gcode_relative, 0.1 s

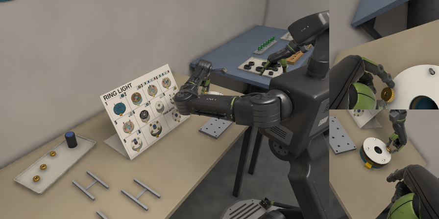R 328 -230 1040, 0 2 -100, 71 71 1, 72, tips 15 -12 123, 15 105 124, 7 44 75, -10 40 67, -21 39 59. L 574 1 905, 0 0 -100, -75 66 0, 3, tips 1 -34 124, 29 -60 125, 7 -44 72, -10 -41 64, -22 -40 57. Base. Camera -369 855 1614, 71 -44 -55, -54 -84 -2

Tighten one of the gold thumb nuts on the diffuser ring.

T1 G91 G1 X0.0 Y0.0 Z0.0 A0.0 B0.0 C0.0 S71.7
T2 G91 G1 X0.0 Y0.0 Z0.0 A0.0 B0.0 C0.0 S8.3
T2 M100 (thumb) 3.4 4.2 0.4
T2 M100 (index) -3.8 -3.6 0.2
